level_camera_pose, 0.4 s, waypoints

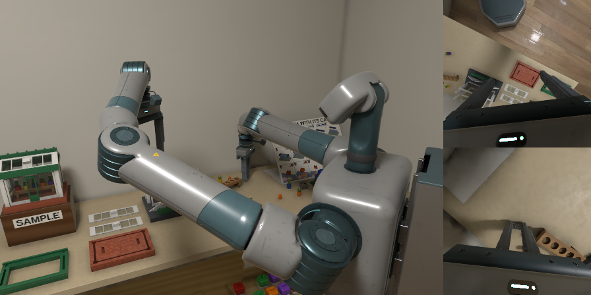R 104 741 1548, 0 100 0, -44 0 -90, 24. L -248 397 983, 0 100 0, -56 0 -83, 128. Base. Camera 1561, -1 35 94, 100 2 0
R526685637500600500456500410024 L438599496500600500444500417128 B500500500

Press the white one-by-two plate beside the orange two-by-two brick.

R532669633500600500452500412000
